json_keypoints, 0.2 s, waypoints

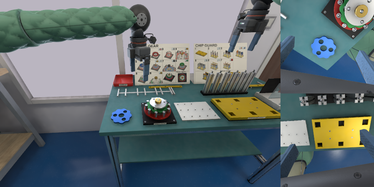R 613 -643 299, 0 0 -100, 0 -100 0, 110. L 632 -132 212, 1 0 -100, -96 -28 -1, 110. Base. Camera 147 -26 424, 82 -19 -54, -23 -97 0
{"right": {"points": [613.0, -643.2, 418.6, 612.8, -578.0, 298.6, 612.8, -708.0, 298.5]}, "left": {"points": [631.5, -132.7, 332.5, 569.6, -150.3, 212.1, 694.5, -114.4, 212.9]}, "base": [0.0, 0.0, 0.000]}

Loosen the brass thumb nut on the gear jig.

{"right": {"points": [613.1, -642.5, 419.1, 613.0, -577.4, 299.1, 613.0, -707.4, 299.1]}, "left": {"points": [593.1, -164.8, 312.5, 528.7, -166.2, 192.2, 658.7, -162.7, 192.8]}, "base": [-0.2, 0.1, 0.000]}
